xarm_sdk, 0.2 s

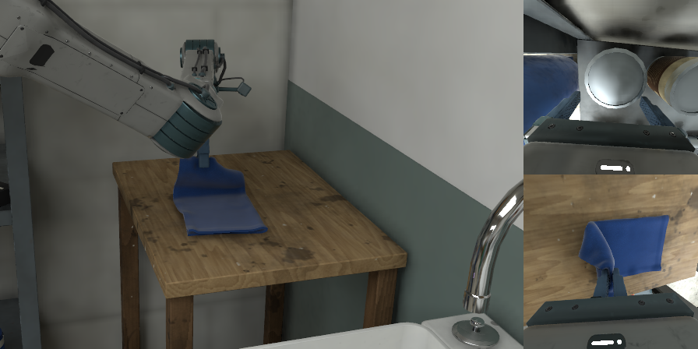R 467 -690 940, -19 1 -98, -98 9 19, 8. L 685 463 980, 0 0 -100, 0 -100 0, 110. Camera -880 -326 1439, 88 -32 -35, -33 -94 4
right.set_servo_cartesian([466.8, -690.2, 940.4, 169.0, -0.4, -95.1])
right.set_gripper_position(60)
left.set_servo_cartesian([684.7, 463.3, 980.1, -180.0, 0.2, 0.0])
left.set_gripper_position(850)

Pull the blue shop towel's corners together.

right.set_servo_cartesian([412.4, -685.9, 945.2, 167.4, 1.7, -95.6])
right.set_gripper_position(31)
left.set_servo_cartesian([684.6, 462.7, 980.4, -180.0, 0.0, 0.0])
